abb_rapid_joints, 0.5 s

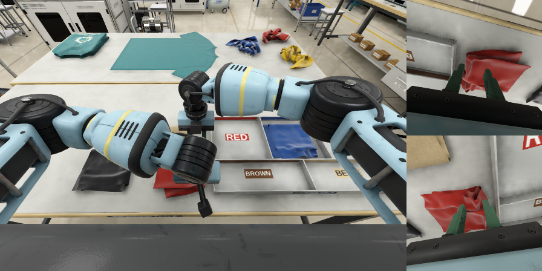R joints 106 4 -98 70 -83 84 66, 490 22 900, -17 0 -99, 0 -100 0, 34. L joints 101 16 -98 123 64 -90 108, 352 16 899, 22 0 -97, 0 100 0, 39. Torso joints 453. Base. Head 0 52. Camera 161 0 1361, 62 0 -79, 0 -100 0
T_ROB_R: MoveAbsJ [106.1,3.9,-98.4,70.4,-82.5,84.2,65.8], vmax, fine, tool0;
T_ROB_R: g_MoveTo 33.7;
T_ROB_L: MoveAbsJ [100.7,16.1,-97.8,122.6,63.7,-90.5,108.0], vmax, fine, tool0;
T_ROB_L: g_MoveTo 39.0;
Set_torso [453.3];
Set_base [0.0,0.0,0.0];
Set_head [0.0,52.0];

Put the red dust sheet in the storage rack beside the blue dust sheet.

T_ROB_R: MoveAbsJ [105.9,4.0,-98.5,70.6,-82.8,83.8,65.9], vmax, fine, tool0;
T_ROB_L: MoveAbsJ [100.4,16.2,-98.0,122.4,63.4,-90.2,107.8], vmax, fine, tool0;
T_ROB_L: g_MoveTo 33.8;
Set_base [0.0,-0.2,0.0];
Set_head [-0.1,52.0];
